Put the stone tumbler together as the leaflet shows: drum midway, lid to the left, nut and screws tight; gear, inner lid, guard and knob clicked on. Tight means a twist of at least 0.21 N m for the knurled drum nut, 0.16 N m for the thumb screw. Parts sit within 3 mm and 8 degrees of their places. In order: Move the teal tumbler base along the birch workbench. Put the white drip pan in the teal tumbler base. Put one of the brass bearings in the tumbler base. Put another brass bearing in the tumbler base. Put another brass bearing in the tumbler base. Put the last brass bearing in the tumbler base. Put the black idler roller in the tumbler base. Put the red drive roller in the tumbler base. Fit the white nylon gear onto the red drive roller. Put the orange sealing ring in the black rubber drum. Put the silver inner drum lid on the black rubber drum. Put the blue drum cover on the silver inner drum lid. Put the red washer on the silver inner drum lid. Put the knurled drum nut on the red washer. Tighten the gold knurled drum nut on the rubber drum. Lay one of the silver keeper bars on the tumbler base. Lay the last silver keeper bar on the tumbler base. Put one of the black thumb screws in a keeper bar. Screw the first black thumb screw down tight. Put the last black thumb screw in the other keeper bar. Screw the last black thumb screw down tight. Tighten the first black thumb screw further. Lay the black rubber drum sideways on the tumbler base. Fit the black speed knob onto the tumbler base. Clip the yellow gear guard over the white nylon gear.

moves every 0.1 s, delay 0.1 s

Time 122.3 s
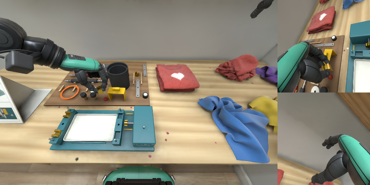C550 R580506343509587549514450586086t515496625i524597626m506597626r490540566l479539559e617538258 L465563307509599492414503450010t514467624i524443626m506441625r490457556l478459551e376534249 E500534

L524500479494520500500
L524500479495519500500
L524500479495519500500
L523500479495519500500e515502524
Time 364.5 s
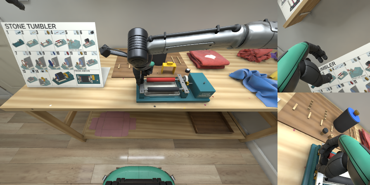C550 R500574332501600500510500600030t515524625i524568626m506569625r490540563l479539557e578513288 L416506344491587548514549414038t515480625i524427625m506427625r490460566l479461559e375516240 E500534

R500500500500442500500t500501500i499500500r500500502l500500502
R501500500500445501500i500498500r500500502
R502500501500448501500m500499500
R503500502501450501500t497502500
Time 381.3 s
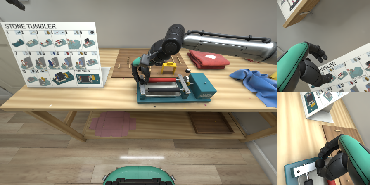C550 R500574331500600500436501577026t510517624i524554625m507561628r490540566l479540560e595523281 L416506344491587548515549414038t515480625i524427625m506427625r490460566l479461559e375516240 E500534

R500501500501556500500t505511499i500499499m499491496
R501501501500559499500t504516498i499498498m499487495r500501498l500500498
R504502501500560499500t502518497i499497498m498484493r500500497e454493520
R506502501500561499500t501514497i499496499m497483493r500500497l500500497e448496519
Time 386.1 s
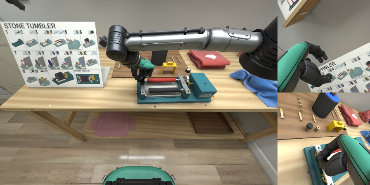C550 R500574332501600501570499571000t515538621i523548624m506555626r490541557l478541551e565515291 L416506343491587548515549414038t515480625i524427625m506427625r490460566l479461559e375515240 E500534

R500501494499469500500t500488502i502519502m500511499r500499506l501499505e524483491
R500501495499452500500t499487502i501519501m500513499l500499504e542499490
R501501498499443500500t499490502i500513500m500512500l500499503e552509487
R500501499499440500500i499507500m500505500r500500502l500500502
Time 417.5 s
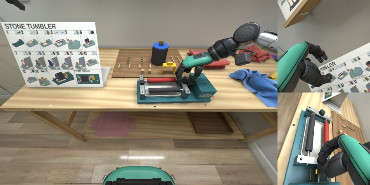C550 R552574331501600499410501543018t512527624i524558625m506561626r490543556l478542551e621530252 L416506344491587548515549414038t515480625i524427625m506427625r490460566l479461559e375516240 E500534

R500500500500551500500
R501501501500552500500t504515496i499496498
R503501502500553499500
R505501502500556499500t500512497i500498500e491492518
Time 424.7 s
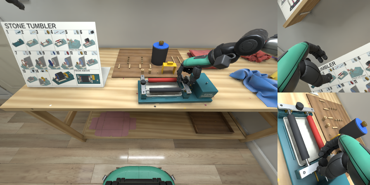C550 R551574330501600500439501579024t510521625i524558626m507562628r491540566l479539560e622523248 L416506343491587548515549414038t515480625i524427625m506427625r490460566l479461559e375516241 E500534

R502501501500553500500i500494500
R504502501500556499500t503506499i500499499m498492497e483485528
R506502501499559499500t501511498i499497498m498488496r499500498l500500498e476481537
R509502500499561498500t501515496i498496497m497485494r500500497l500500497e467479543
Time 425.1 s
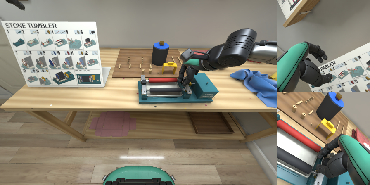C550 R550574330499600500505500600017t515526624i524552625m509565628r491540566l479539560e619519254 L416506344491587548515549414038t515480625i524427625m506427625r490460566l479461559e376516241 E500534

R510502500498562498500t501513497r500500497l501500497e462483544
R507503496498562499500i499497499m497487495r500500497l501501497e459488542
R502504494498561499500t499504499r500500497e457491539
R500503492497552499500r500500497l500500498e461486528 Le500499499
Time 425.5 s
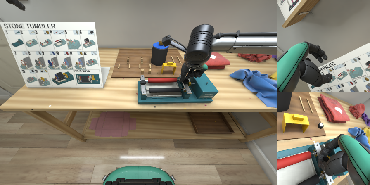C550 R552573332499600502577499563003t518539622i522550623m508563627r490540562l479540556e605512270 L416506344491587548514549414038t515480625i524427625m506427625r490460566l479461559e375516240 E500534

R498503491497530499500t498503499r500500497l500500498e475488515
R497502491497511500500l500500498
hold
R496503491r500501498l500501498
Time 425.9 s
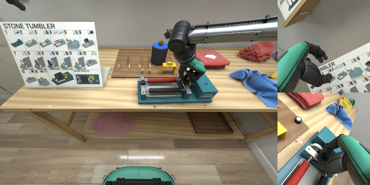C550 R552574332501600502598498521003t520540622i523551624m507565628r490540559l479540553e595508276 L416506344491587548514549414038t515480625i524427625m506427625r490460566l479461559e375516240 E500534

R496503491498501500500
R496503491498509500500e491495504
R495502491498519501500t496502499r499501499l500501499e485493507
R495502491497509501500t496499500i500500499m499488495r499501501l500500501e492495503
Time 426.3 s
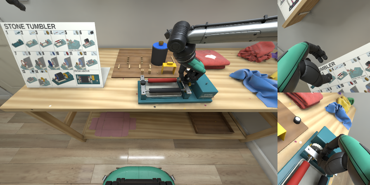C550 R553574332502600502599498516003t520540621i523551624m507565628r491541557l478541552e593508277 L416506344491587548514549414038t515480625i524427625m506427625r490460566l479461559e375516240 E500534

R494503491497488501500t495491502i501509501m499496497r500498503e503496496
R495502492497465501500t495485503i502515501m499502497r500499505l501498504
R496502493498450501500t494485503i502516501m499503498l501498507
R498502495499442501500i500513500m499501498r500500503e539505468
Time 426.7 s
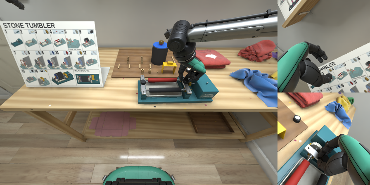C550 R552574331501600500596499527017t517533623i524560625m507569627r490540560l478541553e595505275 L416506343491587548515549414038t515480625i524427625m506427625r490460566l479461559e375515240 E500534

R498501498499440501500i499507500r500500502e542509462
R498501499499440501500t500499500m500499499r500500502
R499501499500440500500m500498499r500500502l500500501
R498501499500442501500m501497499r500500502e531524461
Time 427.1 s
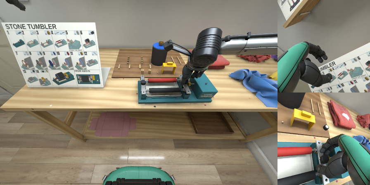C550 R552574331501600499537500593033t515524625i523572625m505572625r490540564l479539559e614512257 L416506344491587548514549414038t515480625i524427625m506427625r490460566l479461559e375516240 E500534

R497501500500445501500i500503501m502500500r500500502
R499500501500449501500t500505499i500499500m501500500l500500499
R502500501501452501500t500510497i500495499m500498499r500501498l500500497e509513485
R502500501501453501500t500513497i499493499m499495499r500500497l501500497
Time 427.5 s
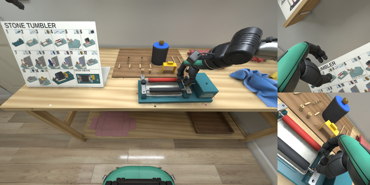C550 R551574330502600499472501596031t516525624i524573626m507570625r490540566l479539560e621517249 L416506343491587548515549414038t515480625i524427625m506427625r490460566l479461559e375516240 E500534

R502500501500454501500t498496501i500498500m500500501r500500501l500500501e501511505
R502499502500453501500t496493502r500500502l500500502e497516514 Le500500501
R502500503500455501500t495495501i501498501m500498501r500500502l500500502
R501500503499461501500m500495500
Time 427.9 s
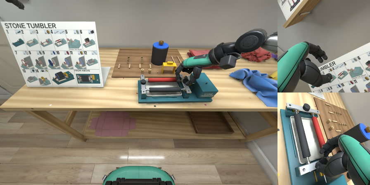C550 R552574330502600500419502559027t519526624i523568625m506569625r490540565l478539559e621522250 L416506343491587548515549414038t515480625i524427625m506427625r490460566l479461559e375516241 E500534

R500500502499478501500i500495500m500495500
R499499501500502501500i500494500m500495500
R499499500500524501500i500494500m500495500
R499500500499539501500i500494500m500495500
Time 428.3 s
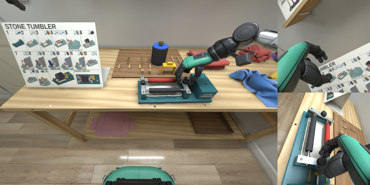C550 R552575331501600500405501532026t517522625i524563626m506563625r490540566l479539559e619523254 L416506344491587548515549414038t515480625i524427625m506427625r490460566l479461559e375516240 E500534

R499500500499546501500i500494500m500495500
R498500500500548500500i500494500m500499500
R499500500500548500500i500494500
R500501500500550500500t505507499i499498499m499494498
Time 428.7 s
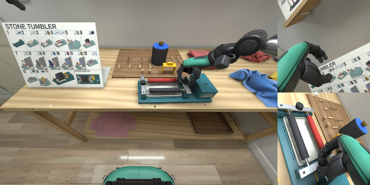C550 R552574331501600499439501579023t510521625i524556626m507562627r490540566l479539559e622523248 L416506344491587548515549414038t515480625i524427625m506427625r490460566l479461559e375516241 E500534

R502501500500553500500t510514498i499497498m498489496r500500499l500500499
R503501501500556499500t506516497i499495498m498486495r500500497l501500497e485484529
R506502501499559499500t502514497i499495498m497484494
R508502500499561499500t501508498r500500497l501501497e468481544
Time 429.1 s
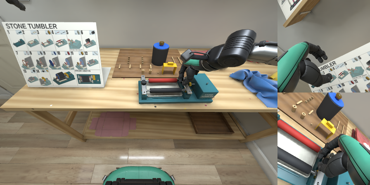C550 R550574331499600500505500600009t515534623i523551624m509565628r490540565l479539558e619520254 L416506344491587548515549414038t515480625i524427625m506427625r490460566l479461559e376516241 E500534

R510502499499562498500t501505499i499497499m497489496r500500497l501500498e463484544
R508503496498562498500m498487495r500500497l500500498e460488542
R504504493497561499500r500500497l500500498e458490538
R500504491497557499500r500500497l500500498e458483529 Le500500500
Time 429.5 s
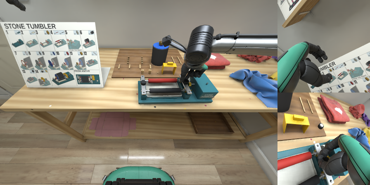C550 R552573332500600502577499564001t518540622i523550624m508562628r490540561l479539555e605513270 L416506344491587548515549414038t515480625i524427625m506427625r490460566l479461559e375516240 E500534

R498503490497546499500l500501498e463478519
R497503490497527500500t498502499i499496498m497486494r500501499e476482509
R496503490497501501500t496495501i500503500m498492496r500500502l500500502e494491500 Le500499499
R495503491497477501500t495487503i501513501m499500497r500500504l500499503e511494490
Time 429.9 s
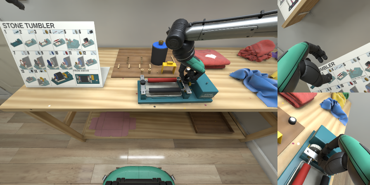C550 R553573332502600502600498506002t520541621i523551625m509564628r491540558l479540552e591505277 L416506343491587548514549414038t515480625i524427625m506427625r490460566l479461559e375515240 E500534

R495502491498457501500t495484503i501516501m499504498r499500507l500499506e525496480
R497502493498445500500t496486502i501516500m499503498r499501505e536503472
R498501497499440500500t499494501i500511500m498500498r500501503l500500504e542509465
R499501499499440501500i499505500m498498498r500500502
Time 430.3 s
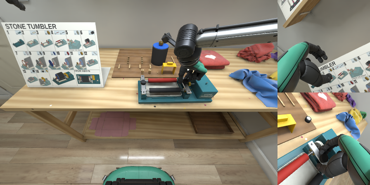C550 R552574331501600500578499562031t515524625i524569625m508572626r490540565l478539559e604506268 L416506344491587548515549414038t515480625i524427625m506427625r490460566l479461559e375516241 E500534

R499501499499440501500t500501500m497498499r500500501e541519457
R499501499500441500500
R499501499500443500500i500499500m500500501
R500501500500447501500
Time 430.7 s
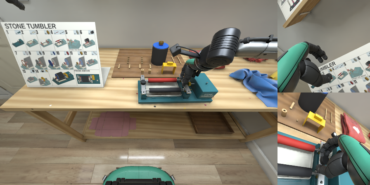C550 R552574331501600499517500598032t515524625i523572625m505569625r490540566l478539560e616512256 L416506344491587548514549414038t515480625i524427625m506427625r490460566l479461559e375516240 E500534

R501500500500450501500i501498500e512514480
R501501501500453501500m501500500
R501501501500454501500t499499500
R501500501500453501500i500499500e499515508 Le500499500
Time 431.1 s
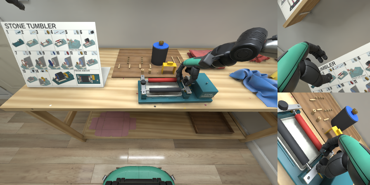C550 R551574330502600499443502582030t516525625i524570625m506569625r490540566l478539560e621518248 L416506343491587548515549414038t515480625i524427625m506427625r490460566l479461559e375516240 E500534

R502500501500453501500t498500500i500498500m500498500e496520515
R502500502500458502500i500495500m500495500
R500500502500467502500
R499499502500489501500i500495500m500495500
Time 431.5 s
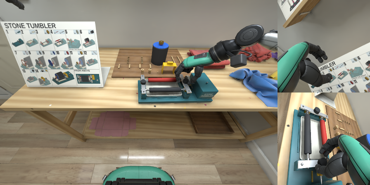C550 R552574330502600500408502540029t518523625i524567625m507567625r490540566l478539560e620523253 L416506343491587548515549414038t515480625i524427625m506427625r490460566l479461559e375516241 E500534

R499499501500513501500i500495500m500495500
R499499500500532501500i500495500m500495500
R499499500500542501500i500495500m500495500
R498500500500546500500i500495500m500495500e506494486
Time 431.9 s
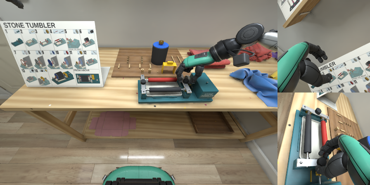C550 R552574330501600500412501548024t515522625i524561625m507561625r490540566l478539560e621524251 L416505343491587548515549414038t515480625i524427625m506427625r490460566l479461559e375515240 E500534

R498500499500548500500i500495500m500499500
R499500499500548500500i500495500
R501501500500551500500i499494500
R502501501499554500500t510509499i499498499m498492497
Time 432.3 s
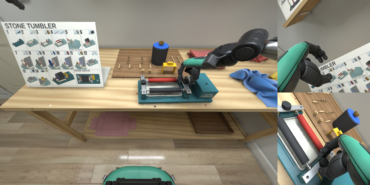C550 R551574330501600500459500591023t505521624i524555626m508564627r490540566l478539560e622522248 L416506344491587548515549414038t515480625i524427625m506427625r490460566l479461559e375516240 E500534

R504502502499557500500t504512498i499497498m498488496r500500498l501500498e480484532
R506502501499560499500t502516496i499496497m497485494r500500497l501500497e471480541
R509502500499562498500t501513497m496485494r500500497e465481544
R508503498499562498500i499497499r500500497l501500497e462487544
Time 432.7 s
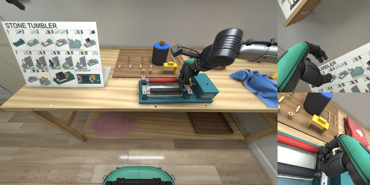C550 R551574331499600501543500590003t516538622i523549623m509562627r490540564l479539558e612515263 L416506344491587548515549414038t515480625i524427625m506427625r490460566l479461559e376516240 E500534

R505503495498561499500r500500497e459492541
R501503493497560499500m498487495r500500497l501500498e457486535
R500503491497552499500r500500497l500500498e460481525 Le500498498
R498503490497540500500t498502499e466479516
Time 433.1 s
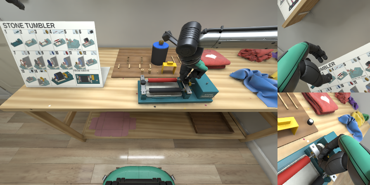C550 R552574332500600502595499530002t518540621i523550624m508565627r490540560l479539555e595509276 L416507344491587548515549414038t515480625i524427625m506427625r490460566l479461559e375515239 E500534

R497503491498517500500t498500500i500500499m498487495r500500499e483487506 Le500503501
R495502491497492500500t495492502i501508501m499495497r500500502l500500502e500491496
R495502491497467500500t495485503i502515501m499502497r500501505l500500505e517498487
R496502492498451501500t494484503i502516501m499503498e530498476
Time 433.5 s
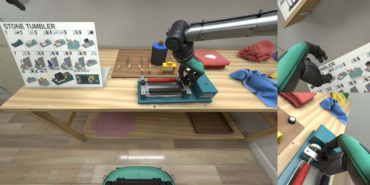C550 R552574332502600502599498512005t521540621i523553624m508566627r490540560l479539554e591505277 L416506344491587548514549414038t515480625i524427625m506427625r490460566l479461559e375515240 E500534

R498501495499443501500t497489501i500513500m499501498r500500504l500500504e539503468
R498501498499440501500t499496500i499510500e542509463
R499501500499440500500t500499500i499503500r500500502
R499501500500440500500i499501501m499498499
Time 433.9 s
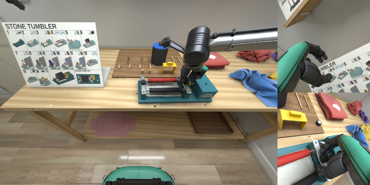C550 R552574331501600500565500576032t515524624i524571625m506571625r490540565l479539560e606506266 L416506344491587548515549414038t515480625i524427625m506427625r490460566l479461559e375515240 E500534

R498500499500442501500i500499501m500497499e533525460
R496501499500444502500i500502501m501498499
R498501500500448501500t500506500i500499500m501499500r500500499l500500499
R500500501500451501500t500511498i500496499m500497499r500500497l500500497
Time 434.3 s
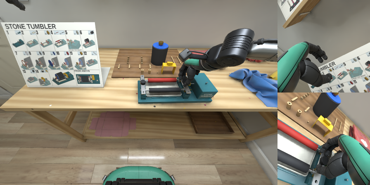C550 R551574330501600499491501600032t515524624i523572626m506569624r490540566l479539560e619515251 L416506344491587548514549414038t515480625i524427625m506427625r490460566l479461559e375515240 E500534

R502500501500453501500t500514497i500493499m500495499l501500497
R502500501500454501500t499495500i500499500m500501501r500500501l501500501
R502500503500454501500t497493501l500500502e497513512 Le500500500
R501499503500459501500t494491501
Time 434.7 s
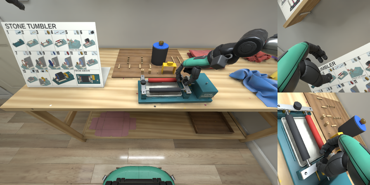C550 R551574330502600500425502567025t519528624i523568625m506568625r490540565l479539559e621521250 L416506344491587548515549414038t515480625i524427625m506427625r490460566l479461559e375515240 E500534

R501500502500475502500t494495500e496510511
Rt493498500
Rt495501500
R499499500t497502500
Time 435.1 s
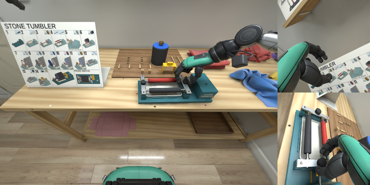C550 R552575331500600500409500542035t513520625i523569625m506569625r490540566l478539559e620524252 L416506344491587548514549414038t515480625i524427625m506427625r490460566l479461559e375515240 E500534

R499499500500499500500t500502500i500499500m500498500
R500500500500491500500t502502500i500496500m500495500
R500500500500481500500
R500500501500491500500i500495500m500495500
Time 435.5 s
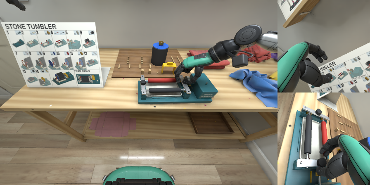C550 R552574331500600500407500538033t513520625i523568625m506567625r490540566l478539559e620524253 L416506344491587548515549414038t515480625i524427625m506427625r490460566l479461559e375515240 E500534

R499499501500512500500i500495500m500495500
R500500500499531500500t500503499i500495500m500495500
R500500499500542500500i500495500m500495500
R499499499500546500500i500495500m500495500
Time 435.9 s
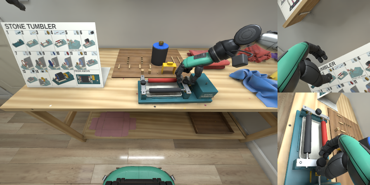C550 R552575331501600499415501553025t515521625i523561625m506560625r490540566l478539559e621524250 L416506344491587548515549414038t515480625i524427625m506427625r490460566l479461559e375515240 E500534

R499499499500547500500i500495500m500500499
R500500500500548500500i500495500e500492501
R501501500500551500500i500495500
R503501501500553499500t501502500i500497500
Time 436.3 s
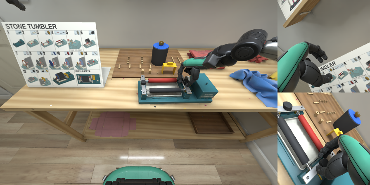C550 R551574330500600499457501590023t514522624i523555626m507564627r490540566l478539559e622523248 L416506344491587548515549414038t515480625i524427625m506427625r490460566l479461559e375515240 E500534

R505501501500556499500t501508499i500498498m499492497r500500499l501500499e481483530
R507502501499559498500t501513498i499496498m498488496r500500497l501500497
R509502500499562498500t501514497i499495498m497486495
R507502498499562499500r500500497l501500497e461487544
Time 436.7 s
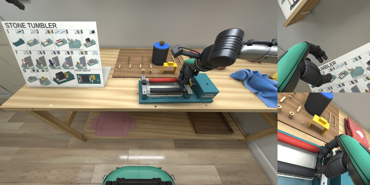C550 R551574331500600500541500591010t516532623i523550624m508563626r490540564l479539558e612515263 L416506343491587548515549414038t515480625i524427625m506427625r490460566l479461559e376515240 E500534

R503502496498561499500r500500497l500500498e459489541
R500503494497560499500l500500498e456485536 Le500500500
R498502493498553499500t498502499r500500497l500500498e458480526
R498502492498542499500t498501500e466479516
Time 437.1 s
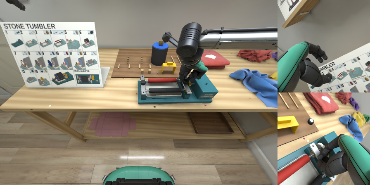C550 R552574332500600501595499531006t518537622i523549624m508566627r491540561l479539555e595509276 L416506344491587548515549414038t515480625i524427625m506427625r490460566l479461559e375515240 E500534

R497502493498519500500t499500500i500499500m499492498r500500499e480485507
R496502494498494500500i500499500m500498500r500500502l500500501e499492497
R496502494498469501500t500499500i500501500m500499500r500500502e515495487
R497502495498452501500i499501499m500499499e528499478
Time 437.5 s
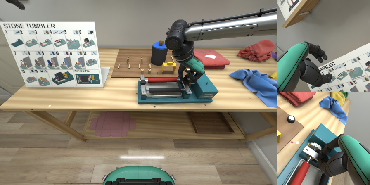C550 R552574332502600501599498516009t518536622i524550625m508570628r491540560l479539554e593504276 L416506343491587548514549414038t515480625i524427625m506427625r490460566l479461559e375515240 E500534

R498502495498443500500t500497500i499501499m500499499e538502469
R499502496498440500500t500496500i499502499m500500498e542509464
R499501497499440500500t499491501i500513500m499502498r500500502l500500502e544516459
R499501497499439501500t498492502i500518500m498500498r499500503l500500503
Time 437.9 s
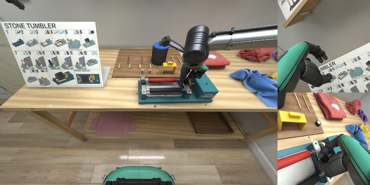C550 R552574331501600500559500580016t518532622i523554624m508573627r491540561l479539555e609507263 L416506344491587548515549414038t515480625i524427625m506427625r490460566l479461559e375515240 E500534

R497500498500441501500i500519500m499497498r499501503l500500504
R496500500500443501500t498497501i500515500m500496498r500500502l500500502e525524467
R493499501501446501500i501504502m502495499r500500502l500500502e516518476
R491499500501448502500t498503500m504499499e509512485
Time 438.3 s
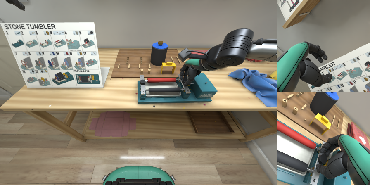C550 R553574331502600499486502599032t520526623i523574624m502571625r490540565l478539559e619516249 L416506344491587548514549414038t515480625i524427625m506427625r490460566l479461559e374515240 E500534

R490499499501450502500t493508499i500495501m505499499r500500499l501500499e505512494
R498500501501452501500t499513497i499493499m501497499r500500497l501500497e502515503
R502500501500452501500t500513497e498518512 Le500502502
R503500502500453502500t499510498i500498499m500498500r500500497l501500497
